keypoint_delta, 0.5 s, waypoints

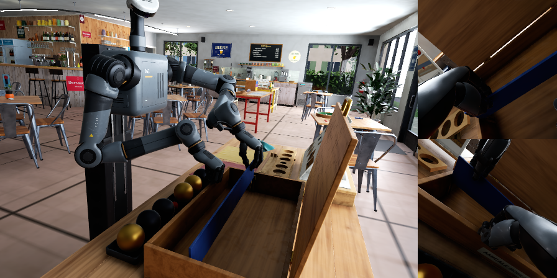R 38 408 884, 2 100 2, 92 -1 -40, 0, tips 38 64 102, 25 43 64, 6 40 65, -13 37 60. L 173 349 941, 2 100 -1, -92 2 39, 0, tips 15 -41 122, 24 -57 125, 6 -57 125, -14 -58 121. Base. Camera 495, 1 26 97, 100 -6 0

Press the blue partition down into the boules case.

R502513501495499496495500496t498501500i500499500m500500500r500500500 L506507497492501504500501500t507468483i498523489m500513494r500505498 B500500500
